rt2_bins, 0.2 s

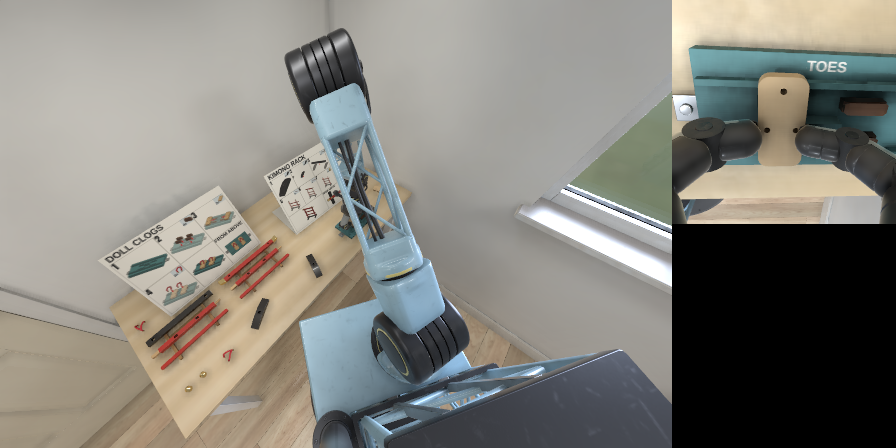R 611 -68 33, 4 -6 -100, 55 -83 7, 22, tips 0 -27 158, 30 110 168, 0 18 159, -30 111 167. Base. Camera 10 184 906, 56 -16 -81, -27 -96 0

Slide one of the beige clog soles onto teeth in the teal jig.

0 128 128 128 128 128 128 203 128 123 129 128 135 123 128 135 129 128 135 123 128 128 128
